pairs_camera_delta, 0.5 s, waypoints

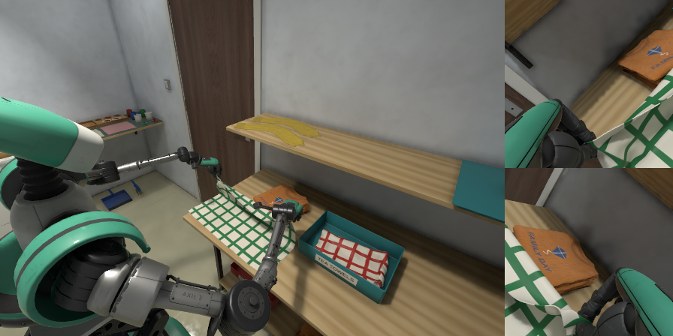R 147 212 946, 11 72 69, 36 -67 65, 0, tips 15 31 123, 21 44 123, 7 46 125, -12 47 122, -28 49 109. L -185 45 1209, 23 77 59, -85 45 -26, 0, tips 12 -44 124, 21 -51 126, 4 -51 126, -12 -47 121, -28 -49 109. Base. Camera 786, -1 -86 -51

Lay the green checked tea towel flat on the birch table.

R: position x=-58 y=+64 z=-35 rotation rx=-9.3 ry=-2.1 rz=+3.7 thumb thumb_x=+3 thumb_y=+27 thumb_z=-10 index index_x=-2 index_y=-12 index_z=-6 middle middle_x=-3 middle_y=-7 middle_z=-4 little little_x=+0 little_y=+0 little_z=+0 | L: position x=-68 y=+80 z=-41 rotation rx=-5.2 ry=-4.7 rz=+8.4 thumb thumb_x=+6 thumb_y=-29 thumb_z=-14 index index_x=-2 index_y=+18 index_z=-8 middle middle_x=+1 middle_y=+11 middle_z=-6 little little_x=+0 little_y=+0 little_z=+0 | base forward=+0 left=+0 turn_left=+0.0
